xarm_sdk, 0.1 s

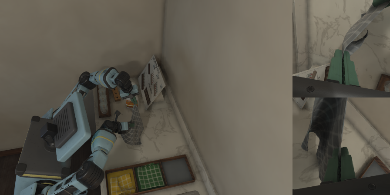R 535 151 279, 70 45 -56, 72 -41 56, 2. L 566 255 379, 33 -2 -95, -95 1 -33, 2. Base. Camera 512 -706 1396, 9 70 -71, 99 -12 1
right.set_servo_cartesian([534.6, 151.4, 278.7, 134.9, -37.9, 91.8])
right.set_gripper_position(19)
left.set_servo_cartesian([566.1, 255.4, 378.8, -161.0, -0.8, -90.8])
left.set_gripper_position(15)
base.move(0.0, 0.0, 0.0)

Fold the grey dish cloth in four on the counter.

right.set_servo_cartesian([532.9, 146.8, 277.9, 135.6, -36.2, 91.8])
right.set_gripper_position(42)
left.set_servo_cartesian([561.4, 260.5, 377.8, -160.7, -1.7, -90.3])
left.set_gripper_position(3)
base.move(-0.1, 0.1, 0.0)
